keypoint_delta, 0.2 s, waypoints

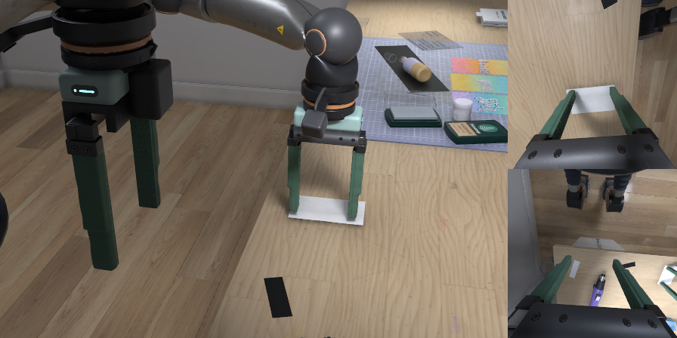R -103 282 442, 0 100 0, 23 0 97, 80. L 89 447 740, -1 100 1, -98 -1 22, 66. Camera 1231, 0 47 88, 100 1 0

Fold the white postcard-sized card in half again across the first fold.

R500500500 L494490513493499499502501497
